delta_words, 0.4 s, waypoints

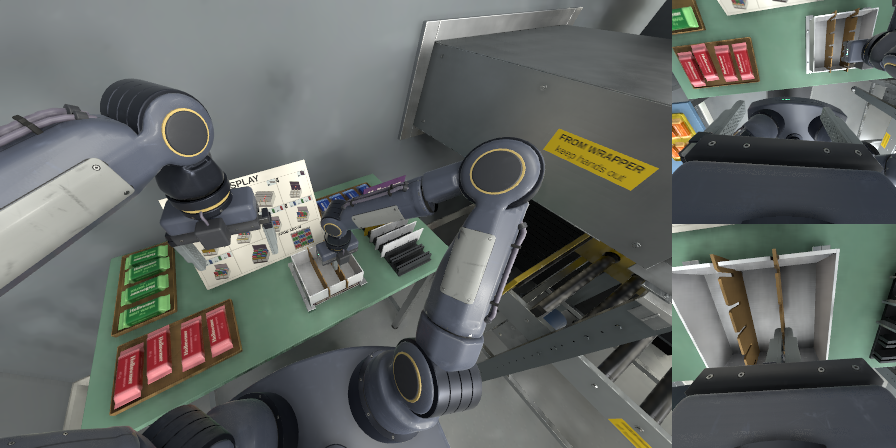R 2 609 366, -1 100 4, 89 0 45, 2. L -168 322 215, 0 100 0, 96 0 27, 110. Base. Camera 1534, 0 75 66, 100 0 0

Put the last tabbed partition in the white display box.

R right 1 tipaway 0 open 20 L right 0 tipaway 0 B500500500
